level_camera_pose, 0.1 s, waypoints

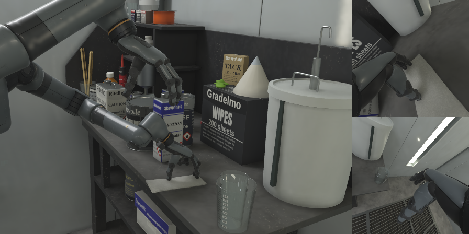R -49 196 795, 0 100 0, 96 0 -27, 96, tips 17 -13 122, 29 106 123, 6 107 125, -18 107 121. L 43 581 1167, 2 100 0, -95 2 -30, 83, tips 15 2 124, 28 -99 125, 6 -97 124, -13 -40 67. Camera 598, 1 30 95, 100 -3 0
R488549449500600500596500473096t500500500i500500500m500500500r500500500 L511645542502600500405502470083t500500500i500500500m500500500r500500500

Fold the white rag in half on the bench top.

L510647542500600501406500465054t502480501i499511502m500512500r500500496
